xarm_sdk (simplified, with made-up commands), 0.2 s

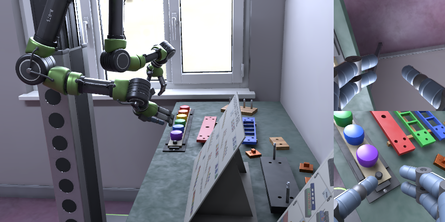R 284 -48 131, 53 57 -63, 84 -48 26, 27, tips 0 -23 146, 12 21 146, -12 22 147. L 156 474 117, 0 0 -100, -97 26 0, 30, tips 0 24 145, 12 -23 147, -12 -23 146. Base. Camera 483 -1282 557, -15 94 -29, 99 14 -5
right.set_servo_cartesian([284.2, -47.6, 130.5, 157.4, -47.1, 77.1])
right.set_gripper_position(183)
right.move_thumb(0.0, -23.1, 145.7)
right.move_index(11.5, 20.9, 146.5)
right.move_middle(-11.5, 21.5, 146.6)
left.set_servo_cartesian([156.2, 474.4, 116.8, 180.0, 0.1, -104.9])
left.set_gripper_position(203)
left.move_thumb(0.0, 24.2, 145.4)
left.move_index(11.5, -22.9, 146.7)
left.move_middle(-11.5, -23.1, 146.4)
base.move(0.0, 0.0, 0.0)

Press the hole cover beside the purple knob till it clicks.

right.set_servo_cartesian([303.7, -56.8, 137.3, 164.6, -26.4, 58.6])
right.move_thumb(0.0, -23.2, 145.7)
right.move_index(11.5, 21.1, 146.4)
right.move_middle(-11.5, 21.7, 146.6)
left.set_servo_cartesian([156.5, 474.3, 116.9, 179.9, 0.1, -104.9])
left.move_thumb(0.0, 24.3, 145.4)
left.move_index(11.5, -23.1, 146.1)
left.move_middle(-11.5, -23.2, 146.3)
base.move(-0.1, 0.0, 0.0)
